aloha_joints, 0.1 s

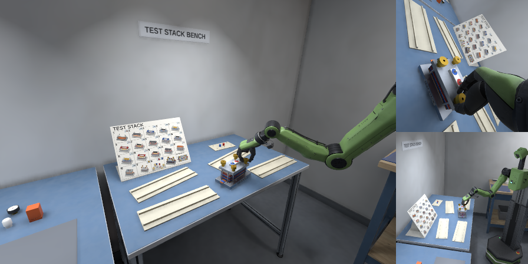R joints 20 13 95 -77 -5, 585 -283 111, 0 -26 -97, 100 -1 0, 21, tips 14 27 125, 24 64 126, 7 64 126, -10 40 66. Torso joints 790. Base. Camera 539 613 559, 32 -89 -32, -94 -34 1
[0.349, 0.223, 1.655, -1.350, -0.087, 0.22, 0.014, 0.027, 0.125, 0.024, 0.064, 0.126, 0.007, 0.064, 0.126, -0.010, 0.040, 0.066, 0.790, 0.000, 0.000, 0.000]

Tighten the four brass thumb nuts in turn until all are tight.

[0.349, 0.222, 1.654, -1.349, -0.087, 0.07, 0.017, 0.045, 0.119, 0.023, 0.059, 0.124, 0.006, 0.058, 0.122, -0.010, 0.040, 0.064, 0.790, 0.000, 0.000, 0.000]
